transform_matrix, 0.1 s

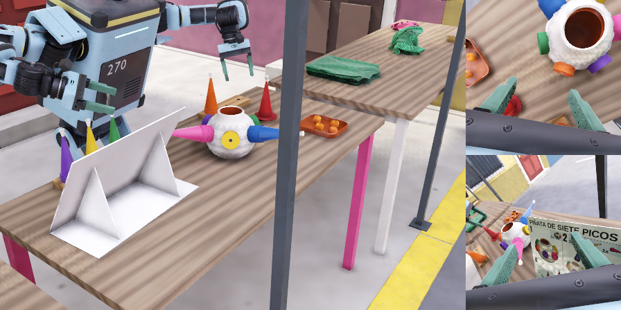R 363 -361 323, 68 64 -36, 60 -77 -22, 84. L 447 207 249, 26 -5 -96, -79 -59 -18, 80. Base. Camera 1259 -1264 797, -44 77 -46, 87 50 0
right matrix: 0.417 0.601 0.682 0.363 0.064 -0.768 0.638 -0.361 0.907 -0.223 -0.358 0.323; gripper: 0.084
left matrix: 0.558 -0.789 0.259 0.447 -0.807 -0.588 -0.055 0.207 0.195 -0.178 -0.964 0.249; gripper: 0.080
base: 0.000 0.000 0.000

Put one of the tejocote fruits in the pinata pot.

right matrix: 0.417 0.601 0.682 0.363 0.065 -0.768 0.637 -0.360 0.906 -0.222 -0.359 0.324
left matrix: 0.558 -0.789 0.258 0.447 -0.806 -0.589 -0.056 0.208 0.196 -0.177 -0.964 0.248
base: 0.002 0.025 -0.029
